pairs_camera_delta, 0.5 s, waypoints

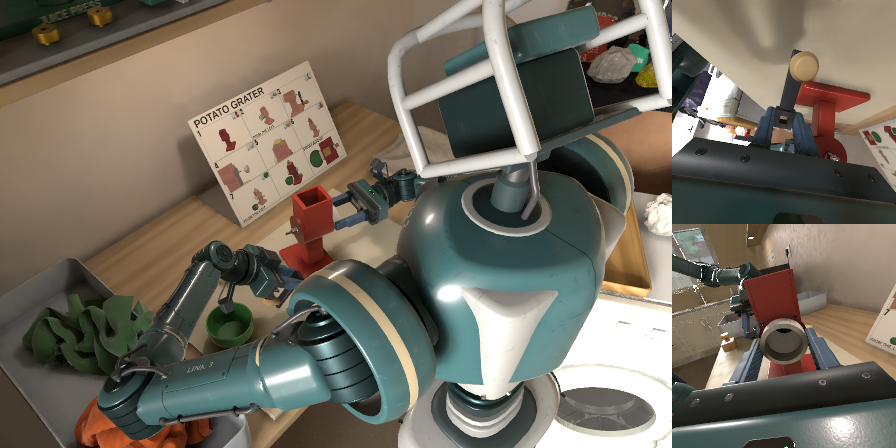R -9 -19 1173, -86 36 -36, -51 -60 62, 58. L -89 116 1086, 65 23 73, -48 -61 63, 25. Base. Camera 1753, 0 -72 -69

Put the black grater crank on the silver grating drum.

R: position x=-2 y=+1 z=-1 rotation rx=-0.6 ry=-0.5 rz=-0.1 grip=-13 | L: position x=-53 y=-71 z=+25 rotation rx=+19.0 ry=+22.4 rz=-25.9 grip=-13 | base forward=+0 left=+0 turn_left=+0.0
